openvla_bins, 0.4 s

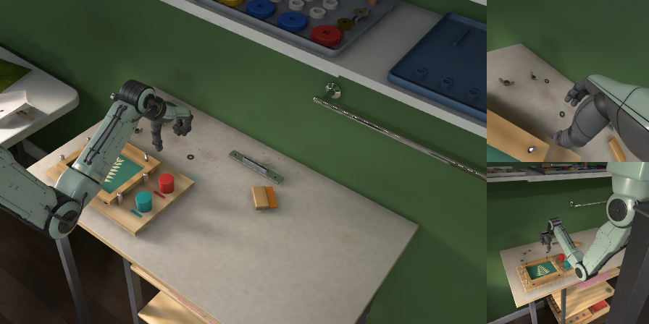R -212 -71 1571, -4 72 70, 60 -54 59, 73, tips 19 10 149, 31 102 150, 8 103 150, -13 48 80. Base. Camera 1148, 5 -72 -69

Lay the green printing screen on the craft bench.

57 120 123 128 128 128 163 128 128 128 128 128 128 128 128 128 128 128 128 128 128 128
